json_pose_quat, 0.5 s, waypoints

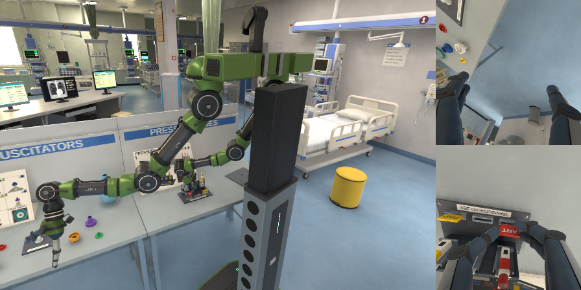R 457 38 826, 6 -2 -100, -3 100 -2, 27, tips 0 -23 145, 12 18 146, -12 24 147. L 320 820 986, 18 44 -88, -89 -30 -34, 126, tips 0 75 145, 12 -73 147, -12 -73 147. Base. Camera -603 794 1717, 67 -63 -39, -68 -73 2
{"right": {"position": [0.457, 0.038, 0.826], "rotation": [0.032, -0.014, 0.999, -0.009], "gripper": 0.027, "thumb": [0.000, -0.023, 0.145], "index": [0.012, 0.018, 0.146], "middle": [-0.012, 0.024, 0.147]}, "left": {"position": [0.320, 0.820, 0.986], "rotation": [0.242, -0.803, 0.542, 0.049], "gripper": 0.126, "thumb": [0.000, 0.075, 0.145], "index": [0.012, -0.073, 0.147], "middle": [-0.012, -0.073, 0.147]}, "base": [0.000, 0.000, 0.000]}

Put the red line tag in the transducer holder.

{"right": {"position": [0.458, 0.038, 0.824], "rotation": [0.032, -0.014, 0.999, -0.007], "gripper": 0.013, "thumb": [0.000, -0.021, 0.144], "index": [0.012, 0.019, 0.146], "middle": [-0.012, 0.018, 0.145]}}
